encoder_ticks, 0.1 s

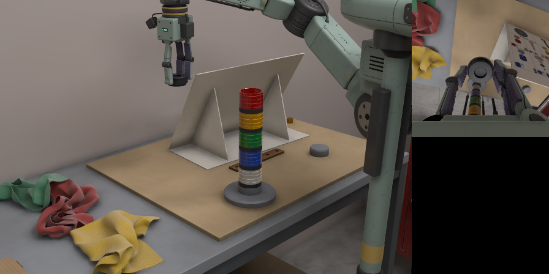R joints 8 119 -78 81 -63 105 52, 631 324 289, 1 0 -100, 47 -89 0, 54. Torso joints 583. Base. Camera -564 902 613, 82 -45 -35, -49 -87 -2
2139,3406,1166,2968,1335,3243,2641,54,583,0,0,2048

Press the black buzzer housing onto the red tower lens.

2146,3403,1230,3041,1361,3266,2733,44,583,0,0,2048
